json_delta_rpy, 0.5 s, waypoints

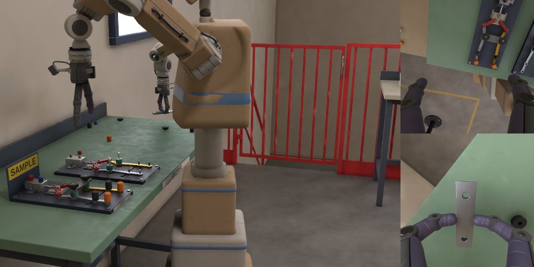R 229 -724 909, 0 0 -100, -42 91 0, 22, tips 0 -23 130, 0 16 131. L 338 313 1152, 0 0 -100, 0 -100 0, 126, tips 0 75 146, 0 -74 147. Base. Camera -13 1616 1472, 3 -96 -27, -100 -3 0

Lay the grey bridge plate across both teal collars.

{"right": {"position": {"x": 1.0, "y": 0.1, "z": 0.6}, "rotation": {"roll": -0.1, "pitch": 0.0, "yaw": 0.0}, "grip": 0.05, "thumb": {"thumb_x": 0.0, "thumb_y": 3.6, "thumb_z": -1.6}, "index": {"index_x": 0.0, "index_y": -5.3, "index_z": -2.5}}, "left": {"position": {"x": 0.2, "y": 1.4, "z": -0.6}, "rotation": {"roll": -0.1, "pitch": 0.0, "yaw": 0.0}}, "base": {"forward": 13.7, "left": 53.4, "turn_left": -4.1}}
